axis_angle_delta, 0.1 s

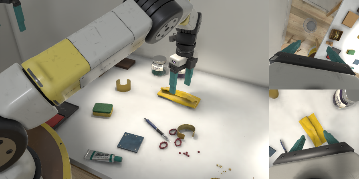R 749 -292 821, -1 1 -100, 94 -35 -1, 78. L 539 350 1023, 0 0 -100, 17 -99 0, 110. Camera -65 -533 1402, 71 39 -58, 48 -88 0

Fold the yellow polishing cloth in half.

right position: -0.2 0.0 0.1; rotation: -0.08 -0.03 -1.00 5.5
left position: 0.0 0.0 0.0
